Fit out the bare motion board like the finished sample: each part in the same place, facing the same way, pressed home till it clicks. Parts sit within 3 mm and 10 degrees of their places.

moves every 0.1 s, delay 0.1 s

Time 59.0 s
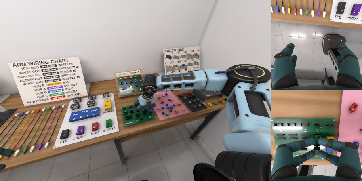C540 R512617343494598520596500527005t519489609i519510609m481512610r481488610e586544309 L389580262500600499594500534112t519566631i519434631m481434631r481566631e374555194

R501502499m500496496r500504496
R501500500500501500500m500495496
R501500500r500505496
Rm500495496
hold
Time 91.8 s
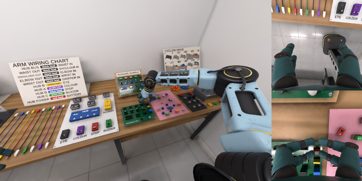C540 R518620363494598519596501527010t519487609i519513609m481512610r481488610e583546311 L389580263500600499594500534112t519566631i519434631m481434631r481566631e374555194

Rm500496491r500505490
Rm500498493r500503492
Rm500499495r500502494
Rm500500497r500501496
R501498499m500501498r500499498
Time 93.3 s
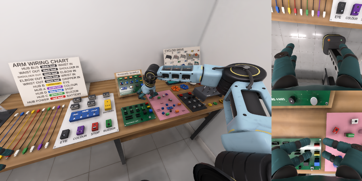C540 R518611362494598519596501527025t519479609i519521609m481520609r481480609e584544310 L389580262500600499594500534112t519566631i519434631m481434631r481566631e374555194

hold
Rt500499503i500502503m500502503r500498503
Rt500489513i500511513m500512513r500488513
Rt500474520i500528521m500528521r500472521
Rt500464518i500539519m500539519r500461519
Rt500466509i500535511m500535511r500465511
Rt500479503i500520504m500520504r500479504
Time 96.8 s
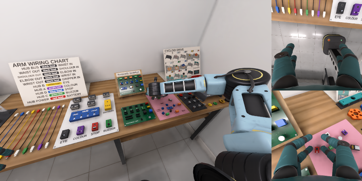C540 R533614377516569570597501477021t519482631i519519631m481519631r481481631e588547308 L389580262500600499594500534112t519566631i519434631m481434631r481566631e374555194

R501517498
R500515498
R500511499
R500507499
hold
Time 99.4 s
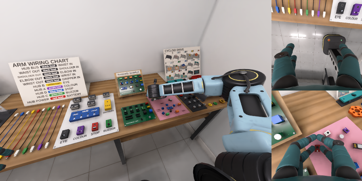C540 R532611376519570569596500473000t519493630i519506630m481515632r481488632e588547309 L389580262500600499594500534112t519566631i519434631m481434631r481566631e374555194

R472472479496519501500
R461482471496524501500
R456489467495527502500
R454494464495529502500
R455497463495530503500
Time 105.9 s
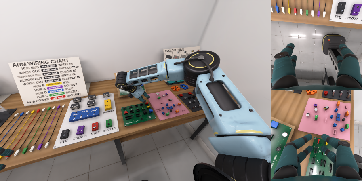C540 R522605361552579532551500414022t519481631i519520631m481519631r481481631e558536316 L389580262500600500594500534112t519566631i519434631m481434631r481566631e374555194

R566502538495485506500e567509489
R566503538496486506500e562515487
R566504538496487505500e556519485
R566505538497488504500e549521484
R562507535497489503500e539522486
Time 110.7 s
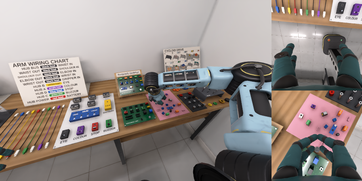C540 R532606347535586537571501430000t519496631i519509631m481515631r481487631e586541308 L389580263500600499594500534112t519566631i519434631m481434631r481566631e374555194

R469509451e471493512
R478513464t500502499e475497510
R487517478
R495516489
hold
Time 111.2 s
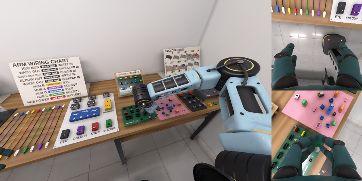C540 R524611333535586536571501430000t519496631i519508631m481515631r481487631e577540313 L389580263500600499594500534112t519566631i519434631m481434631r481566631e374555194

R501505498
hold
hold
Ri500497498
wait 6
R501501501
R501503501
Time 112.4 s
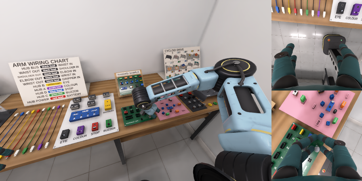C540 R524612333535587536571500430000t519496631i519509630m481515631r481487631e577541313 L389580262500600499594500534112t519566631i519434631m481434631r481566631e374555194

R501506501
R501508500
R501510500
R501510500
hold
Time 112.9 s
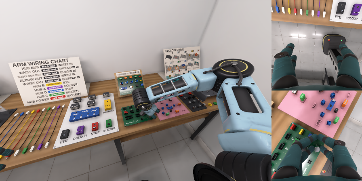C540 R524615334535587536571500430000t519496631i519509630m481515631r481487631e576542313 L389580263500600499594500534112t519566631i519434631m481434631r481566631e374555194

hold
hold
hold
Rt500500499i500498499r500504498
Rt500493500i500504500m500499499r500500499
Rt500486501i500510501m500502500r500496500
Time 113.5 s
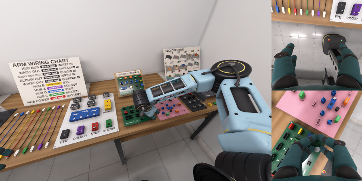C540 R524616334535587536571500430001t519493630i519510630m481516631r481486630e576542313 L389580263500600499594500534112t519566631i519434631m481434631r481566631e374555194

Rt500485501i500511501m500504500r500494501
Rr500494501
Rr500497500
R501500499t500499500
Rr500499500
R501493499500499499500t500501500i500499500
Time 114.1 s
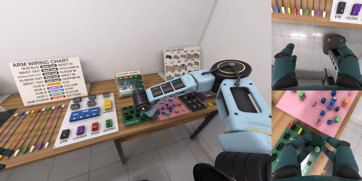C540 R524616334535587536571500430024t519480631i519520631m481519631r481482631e576542313 L389580263500600499594500534112t519566631i519434631m481434631r481566631e374555194

R501480500501497499500i500499500
R506472507502493499500t500501500
R515472520502486498500
R525478533503480497500
R532485543505475497500
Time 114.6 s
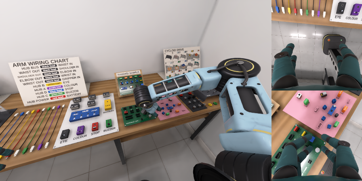C540 R526608337533585540577500437022t519481631i519519631m481519631r481481631e583540310 L389580262500600499594500534112t519566631i519434631m481434631r481566631e374555194

R535491546506472497500
R535494546507470497500
R535496545508469497500
R535497545509468497500
R534499545509467498500
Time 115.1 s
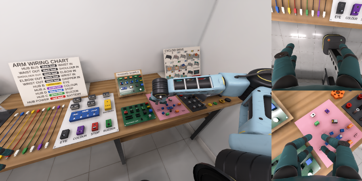C540 R539605356517581556596501471022t519481631i519519631m481519631r481481631e602547297 L389580263500600500594500534112t519566631i519434631m481434631r481566631e374555194

R535501545509467499500
R536502545509468500500
R538503546508469501500
R538503546508471501500
R539504547508473502500
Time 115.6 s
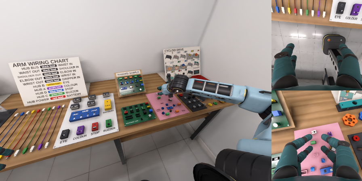C540 R553606376487575565598501519022t519481631i519519631m481519631r481481631e612556284 L389580263500600500594500534112t519566631i519434631m481434631r481566631e374555194

R534508540507478502500
R524517527506484502500
R514519514505490501500
R506514505503495501500
R503507501
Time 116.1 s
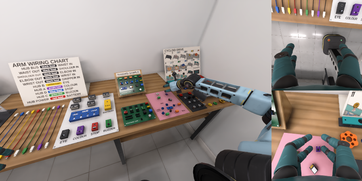C540 R561612386471570565592500540022t519481631i519519631m481519631r481481631e612558284 L389580263500600499594500534112t519566631i519434631m481434631r481566631e374555194

hold
hold
hold
hold
R500505499500501500500
R499510498500502500500
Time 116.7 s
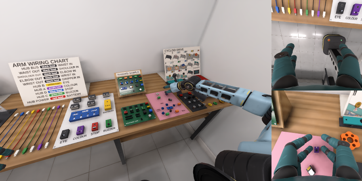C540 R562612387471570566591500541022t519481631i519519631m481519631r481481631e612558284 L389580263500600499594500534112t519566631i519434631m481434631r481566631e374555194

R499515498
R499516499
R500514499
R500511499
hold
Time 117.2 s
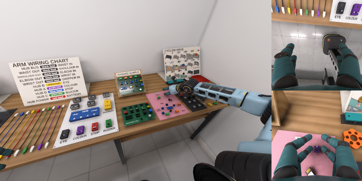C540 R562618387472570566592500539022t519481631i519519631m481519631r481481631e611558285 L389580263500600499594500534112t519566631i519434631m481434631r481566631e374555194

hold
hold
hold
R500501499t500506500i500495500m500495500r500505500
hold
Rt500506500i500495500r500505500
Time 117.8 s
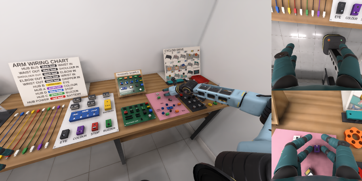C540 R562619387472570566592500539015t519485631i519516631m481518631r481484631e611558285 L389580263500600499594500534112t519566631i519434631m481434631r481566631e374555194

Rt500506500i500495500m500494500r500505500
Rt500506500i500495500r500505500
Rt500506500i500495500m500494500r500505500
Rt500506500i500495500m500497499r500501500
R500502500i500495500
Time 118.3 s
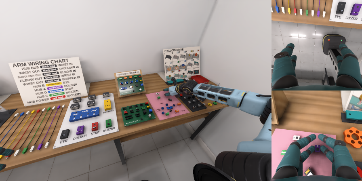C540 R562619387472570566592500539000t519493631i519510631m481518632r481488632e611558286 L389580263500600500594500534112t519566631i519434631m481434631r481566631e374555194

Ri500495500
Rt500502498i500497498m500494498r500505498
Rt500504498i500495498m500491498r500507498
R500500499
R499499499i500496498
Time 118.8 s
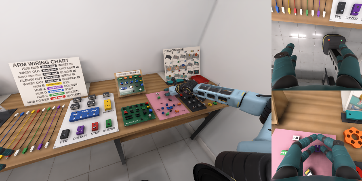C540 R562619387472570566592500539000t519495631i519508631m481517632r481489631e611558286 L389580263500600499594500534112t519566631i519434631m481434631r481566631e374555194

R499497499r500506498
R499493499
R500486499m500492497
R500473499500497500500
R496462497499492500500
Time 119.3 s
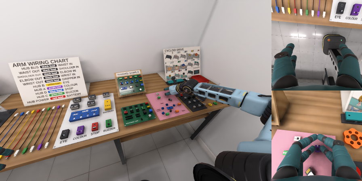C540 R562615386471570566592500540000t519495631i519508631m481516632r481489632e612558284 L389580263500600499594500534112t519566631i519434631m481434631r481566631e374555194

R482464488498484499500i500495498
R467473477497478498500
R456483469497473498500
R451490466497469498500i500496498
R449494465497467497500
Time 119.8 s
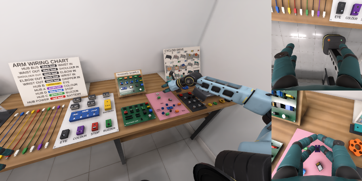C540 R549605378456573553577500564000t519496631i519508631m481516632r481488632e612557284 L389580263500600499594500534112t519566631i519434631m481434631r481566631e374555194

R449496465497466497500
R450497465497465496500t500502498
R451498464497464496500
R451499464497464496500t500502499
R450501464497464496500
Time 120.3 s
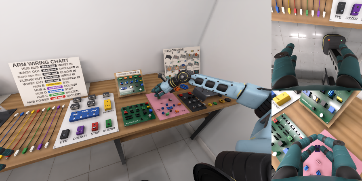C540 R527605363441578523535499594000t519495631i519508631m481516632r481488632e608554290 L389580263500600499594500534112t519566631i519434631m481434631r481566631e374555194

R450502464498464496500
R449504463498465496500
R449504462499467496500
R449506462500469496500e467492529
R457511467500474496500e469493525
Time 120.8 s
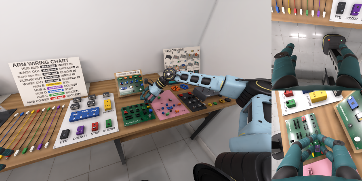C540 R509606350442581496494500600000t519495631i519508631m481516632r481488632e598551302 L389580262500600499594500534112t519566631i519434631m481434631r481566631e374555194

R467519474500479497500
R480523483500486498500t500502499
R490522491500492500500i500497499
R497516496500496500500
hold
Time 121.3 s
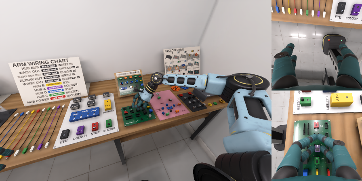C540 R500614343446583485474501597000t519495631i519508631m481516632r481488632e590552308 L389580262500600499594500534112t519566631i519434631m481434631r481566631e374555194

hold
hold
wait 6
R501500499
R500501498501501500500
R500503498
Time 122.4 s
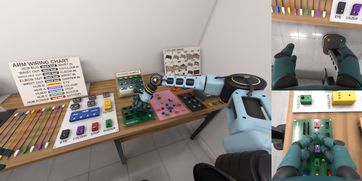C540 R500615343446583485474500597000t519495631i519508631m481516632r481488632e590552308 L389580262500600499594500534112t519566631i519434631m481434631r481566631e374555194

R500503498
R499503498
R498503498500500502500
R500502499498500508500
R504502500496500514500
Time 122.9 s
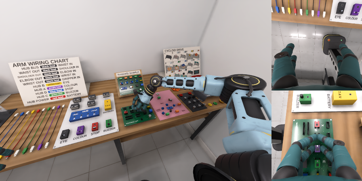C540 R499616343443581485474500597000t519495631i519508631m481516632r481488632e591553308 L389580262500600499594500534112t519566631i519434631m481434631r481566631e374555194

R506503501495500517500
R506503501496500515500
R505502501497500510500
hold
hold
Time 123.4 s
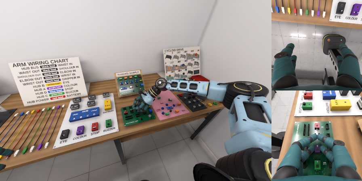C540 R501617343431570481474500597000t519495631i519508631m481516631r481488632e594558305 L389580262500600499594500534112t519566631i519434631m481434631r481566631e374555194

R501500499500500501500
hold
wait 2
Rt500498499i500500499m500495498r500504498
Rt500490500i500507500m500499499r500498499
Rt500486500i500511500m500502499r500494499
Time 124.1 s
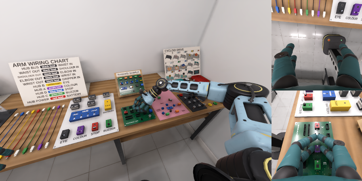C540 R501617343431570481474500597004t519490630i519511630m481516631r481487631e595558305 L389580263500600499594500534112t519566631i519434631m481434631r481566631e374555194

Rt500488501m500502500r500494500
Rm500502500r500494500
Rr500497500
R500499500r500499500
R500496501t500501500i500499500
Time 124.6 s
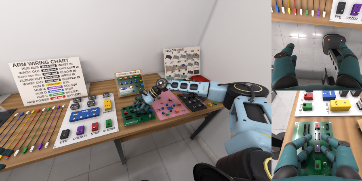C540 R501617343431570481474500597022t519481631i519519631m481518631r481481631e595558305 L389580262500600499594500534112t519566631i519434631m481434631r481566631e374555194

R499486501
R502474500500500499500
R516469499501500496500
R533470498502500494500
R549478497503499491500e524489477
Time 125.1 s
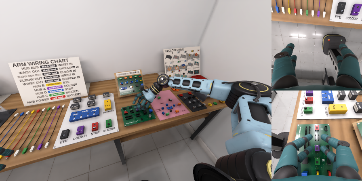C540 R507608343434573483474500597020t519482631i519518631m481518631r481482631e598556302 L389580262500600499594500534112t519566631i519434631m481434631r481566631e374555194

R560486496503499489500
R566492496503499488500
R568496496503499487500
R569499496503500486500
R569501496503500486500
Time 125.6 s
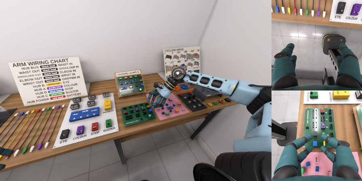C540 R532605342446583486474499597020t519482631i519518631m481518631r481482631e608555290 L389580263500600499594500534112t519566631i519434631m481434631r481566631e374555194

R569503495503500486500
R569504496503499487500
R568506496503499488500
R564509496502499489500
R547516496501500491500
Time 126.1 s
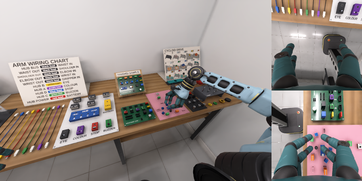C540 R557607341459591490473499596020t519482631i519518631m481518631r481482631e615559278 L389580263500600499594500534112t519566631i519434631m481434631r481566631e374555194

R528522497501500494500
R512520498 L500500499
hold
hold
hold
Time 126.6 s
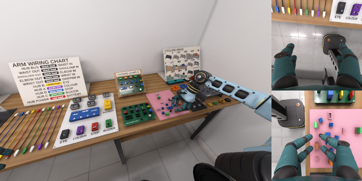C540 R564613340464593490473500596020t519482631i519518631m481518631r481482631e616560276 L389580263500600499594500534112t519566631i519434631m481434631r481566631e374555194

hold
hold
R500503499
R500507498500501499500
R500511498
R500512499
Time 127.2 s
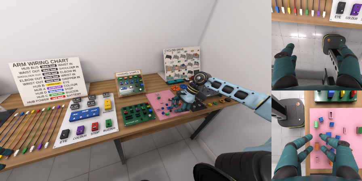C540 R564615340464593490474500597020t519482631i519518631m481518631r481482631e616560276 L389580263500600499594500534112t519566631i519434631m481434631r481566631e374555194

R500511499
R501509499
hold
hold
hold
